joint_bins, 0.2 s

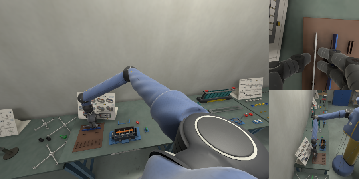R joints 83 24 -112 86 -65 -5 4, 795 -100 29, 0 0 -100, -85 52 0, 12, tips 0 -18 176, 15 17 178, -15 17 178. Torso joints 899. Base. Camera 125 -62 874, 61 -52 -60, -65 -76 0

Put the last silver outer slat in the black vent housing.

128 128 128 128 128 128 128 5 128 133 128 128 124 128 128 124 128 128 128 128 128
